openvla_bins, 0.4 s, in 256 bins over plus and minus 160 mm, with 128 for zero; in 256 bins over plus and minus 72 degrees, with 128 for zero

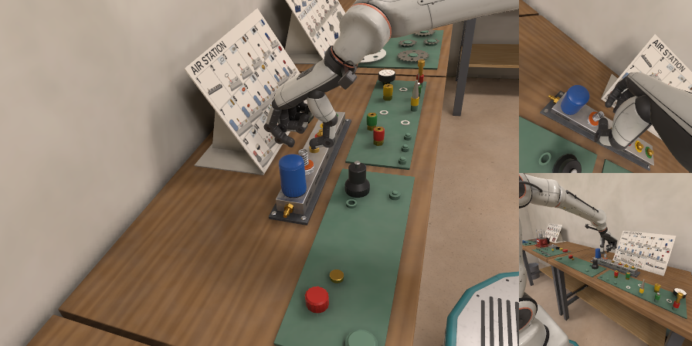R 94 -56 928, 13 80 58, -92 -12 37, 17, tips 24 40 155, 25 93 157, 9 62 105, -14 57 94, -31 56 85. Base. Camera 598, -13 -80 -58

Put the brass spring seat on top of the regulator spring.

126 117 119 128 128 128 39 128 126 128 127 130 127 128 128 128 128 128 128 128 128 128 128 128 128
